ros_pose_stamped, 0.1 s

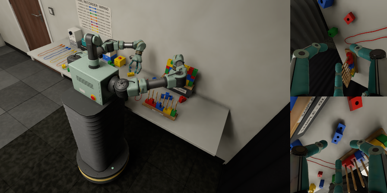R 548 -367 188, 0 0 -100, -96 -28 0, 60, tips 0 -38 147, 33 19 146, -33 19 146. L 448 -35 210, -56 -17 -81, 77 25 -59, 60, tips 0 38 147, 33 -19 146, -33 -19 147. Base. Camera -570 -704 1069, 64 33 -69, 54 -84 10
right_pose: {position: {x: 0.5483, y: -0.3675, z: 0.1881}, orientation: {x: -0.799, y: 0.601, z: 0.001, w: 0.002}}
right_gripper: {position: 0.0600}
right_thumb: {thumb_x: 0.0000, thumb_y: -0.0380, thumb_z: 0.1466}
right_index: {index_x: 0.0329, index_y: 0.0190, index_z: 0.1462}
right_middle: {middle_x: -0.0330, middle_y: 0.0189, middle_z: 0.1464}
left_pose: {position: {x: 0.4485, y: -0.0347, z: 0.2104}, orientation: {x: -0.562, y: -0.767, z: 0.248, w: 0.186}}
left_gripper: {position: 0.0602}
left_thumb: {thumb_x: 0.0000, thumb_y: 0.0380, thumb_z: 0.1466}
left_index: {index_x: 0.0331, index_y: -0.0188, index_z: 0.1464}
left_middle: {middle_x: -0.0332, middle_y: -0.0191, middle_z: 0.1467}
base: {forward: 0.0000, left: 0.0000, turn_left: 0.000}

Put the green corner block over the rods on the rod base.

right_pose: {position: {x: 0.5478, y: -0.3663, z: 0.1889}, orientation: {x: -0.799, y: 0.601, z: 0.000, w: 0.002}}
right_gripper: {position: 0.0599}
right_thumb: {thumb_x: 0.0000, thumb_y: -0.0377, thumb_z: 0.1465}
right_index: {index_x: 0.0329, index_y: 0.0191, index_z: 0.1461}
right_middle: {middle_x: -0.0329, middle_y: 0.0190, middle_z: 0.1463}
left_pose: {position: {x: 0.4480, y: -0.0335, z: 0.2107}, orientation: {x: -0.562, y: -0.767, z: 0.248, w: 0.185}}
left_gripper: {position: 0.0604}
left_thumb: {thumb_x: 0.0000, thumb_y: 0.0377, thumb_z: 0.1466}
left_index: {index_x: 0.0337, index_y: -0.0187, index_z: 0.1462}
left_middle: {middle_x: -0.0333, middle_y: -0.0190, middle_z: 0.1468}
base: {forward: -0.0009, left: 0.0614, turn_left: 0.081}
